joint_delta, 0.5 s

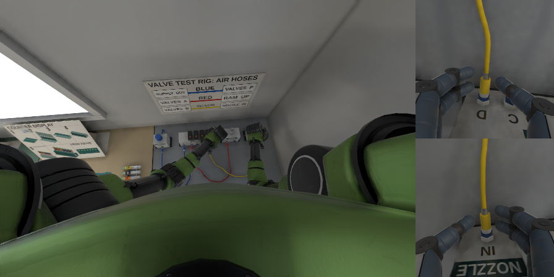R joints 13 -9 91 -40 -75 -95, 388 -362 896, 0 0 -100, -1 100 0, 26, tips 0 -22 145, 12 21 146, -12 21 147. L joints -46 10 71 -25 -106 -45, 381 -37 896, 0 -8 -100, -1 100 -8, 27, tips 0 22 145, 12 -21 146, -12 -21 147. Torso joints 840. Base. Head -5 69. Camera 89 -6 1819, 36 -3 -93, -8 -100 0

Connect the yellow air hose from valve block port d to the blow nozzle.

R544425645542470415503t500498500i500502500m500502500 L486402699543447489503t500502500i500499500m500498500 B500500500
